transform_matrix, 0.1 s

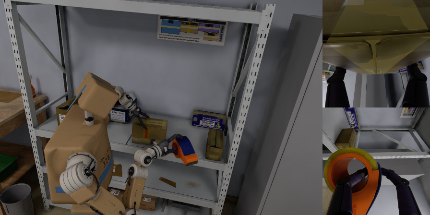R 466 47 307, 81 58 5, -1 -7 100, 20, tips 0 -22 145, 0 14 146. L 307 508 142, 70 -12 -70, 17 99 0, 126, tips 0 74 145, 0 -73 145. Base. Camera 253 -962 976, 9 90 -43, 100 -6 7
right matrix: -0.583 -0.009 0.812 0.466 0.811 -0.069 0.581 0.047 0.051 0.998 0.047 0.307; gripper: 0.020; thumb: 0.000 -0.022 0.145; index: 0.000 0.014 0.146
left matrix: -0.694 0.169 0.700 0.307 0.120 0.986 -0.119 0.508 -0.710 0.002 -0.704 0.142; gripper: 0.126; thumb: 0.000 0.074 0.145; index: 0.000 -0.073 0.145
base: 0.000 0.000 0.000

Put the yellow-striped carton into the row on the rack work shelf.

right matrix: -0.583 -0.011 0.812 0.466 0.811 -0.068 0.581 0.047 0.049 0.998 0.049 0.308; gripper: 0.005; thumb: 0.000 0.007 0.131; index: 0.000 -0.023 0.125
left matrix: -0.696 0.169 0.698 0.307 0.119 0.986 -0.120 0.506 -0.708 0.000 -0.706 0.138; gripper: 0.116; thumb: 0.000 0.044 0.151; index: 0.000 -0.020 0.150
base: 0.044 0.014 -0.095
